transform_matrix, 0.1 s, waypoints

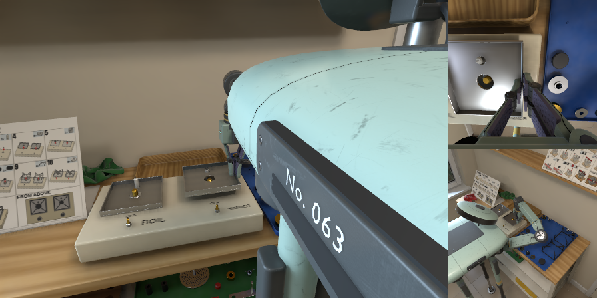R 550 119 108, 0 5 -100, 5 -100 -5, 3. Base. Camera -74 233 443, 91 -13 -39, -15 -99 -4
matrix: 0.999 0.050 0.000 0.550 0.050 -0.998 0.047 0.119 0.002 -0.047 -0.999 0.108; gripper: 0.003
base: 0.000 0.000 0.000

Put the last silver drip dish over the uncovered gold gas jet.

matrix: 0.999 0.049 0.006 0.551 0.049 -0.997 0.055 0.119 0.009 -0.054 -0.998 0.095; gripper: 0.000
